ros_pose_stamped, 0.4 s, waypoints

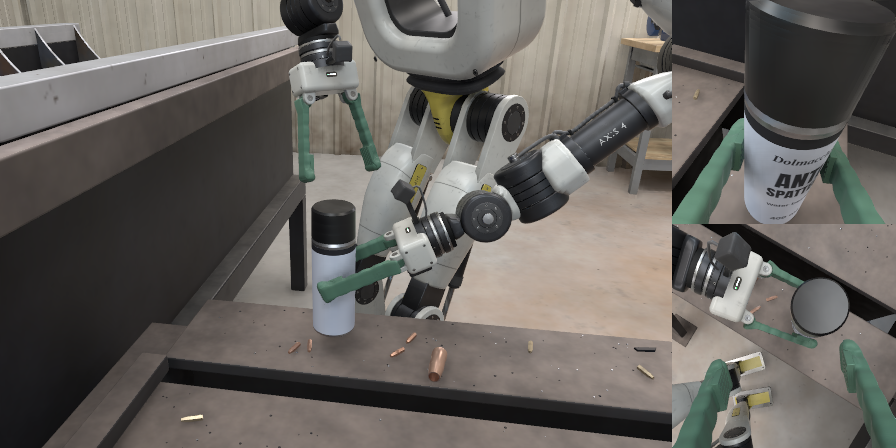R 299 144 275, 3 35 -93, 100 -8 0, 104. L 356 196 120, 76 -51 -41, -56 -83 -1, 62. Camera 786 819 520, -54 -75 -38, -82 58 0
right_pose: {position: {x: 0.2995, y: 0.1443, z: 0.2751}, orientation: {x: -0.723, y: -0.667, z: -0.133, w: 0.123}}
right_gripper: {position: 0.1040}
left_pose: {position: {x: 0.3561, y: 0.1959, z: 0.1204}, orientation: {x: 0.802, y: -0.248, z: 0.520, w: 0.157}}
left_gripper: {position: 0.0621}

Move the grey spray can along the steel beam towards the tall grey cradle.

right_pose: {position: {x: 0.2992, y: 0.1443, z: 0.2751}, orientation: {x: -0.723, y: -0.667, z: -0.133, w: 0.122}}
left_pose: {position: {x: 0.3063, y: 0.1760, z: 0.0987}, orientation: {x: 0.802, y: -0.249, z: 0.519, w: 0.163}}
left_gripper: {position: 0.0530}
